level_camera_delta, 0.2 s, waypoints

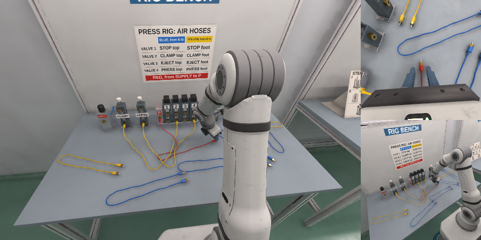R 183 586 562, 38 91 20, 47 0 -88, 29. Base. Head -6 40. Camera 1431, 0 64 77, 100 0 0

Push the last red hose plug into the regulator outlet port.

R501506501500501500500 B500500500 E500500
